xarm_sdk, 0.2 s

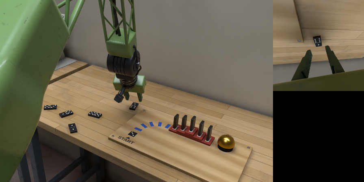R 911 -240 43, 50 -16 -85, 26 96 -3, 42. Base. Camera -56 -223 579, 89 -2 -46, -1 -100 2
arm.set_servo_cartesian([911.2, -240.0, 42.7, -178.1, 31.7, 165.7])
arm.set_gripper_position(347)
base.move(0.0, 0.0, 0.0)

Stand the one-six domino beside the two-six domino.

arm.set_servo_cartesian([914.9, -239.5, 42.3, -179.5, 34.5, 161.4])
